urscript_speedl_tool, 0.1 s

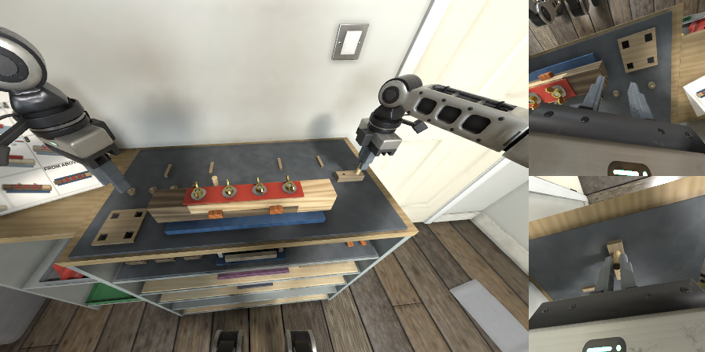R 296 351 403, 0 100 1, 9 0 -100, 11. L -301 257 240, 0 100 0, -91 0 41, 40. Base. Head 0 45. Camera 423, 0 71 71, 100 0 0

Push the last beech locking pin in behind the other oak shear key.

speedl(in_tool([0.000, -0.001, -0.046, 0.00, 0.00, 0.00]), a=5) # right
rq_move(254) # right
speedl(in_tool([0.000, 0.000, 0.000, 0.00, 0.00, 0.00]), a=5) # left
rq_move(163) # left
set_base([0.000, 0.000, 0.00])
set_head([0.00, 0.00])
